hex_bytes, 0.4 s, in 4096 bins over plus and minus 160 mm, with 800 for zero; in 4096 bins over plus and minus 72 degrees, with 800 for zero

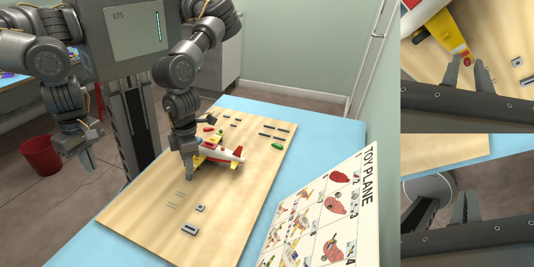R -309 433 499, 0 100 0, -49 0 -87, 3. L -57 497 556, 1 100 0, 27 0 -96, 26. Camera 1364, -3 56 82, 100 4 0

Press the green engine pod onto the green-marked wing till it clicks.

801800800800800800F069947BC5558028076ACBF8
